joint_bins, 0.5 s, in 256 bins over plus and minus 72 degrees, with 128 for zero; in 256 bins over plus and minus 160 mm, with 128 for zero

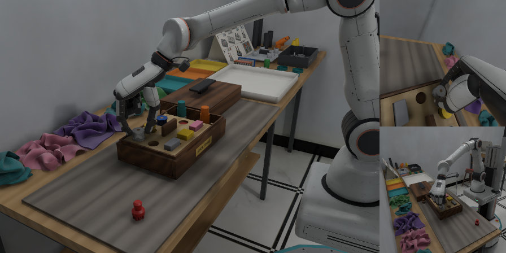R joints -10 12 100 17 44 -58, 653 186 103, -1 0 -100, 78 62 0, 18, tips 22 39 177, 22 91 178, 10 64 89, -14 60 80, -31 60 72. Torso joints 355. Camera 150 904 536, 38 -81 -44, -90 -43 1

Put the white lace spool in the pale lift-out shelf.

128 128 129 129 127 127 4 128 128 128 128 128 128 128 128 128 128 128 128 128 128 128 128
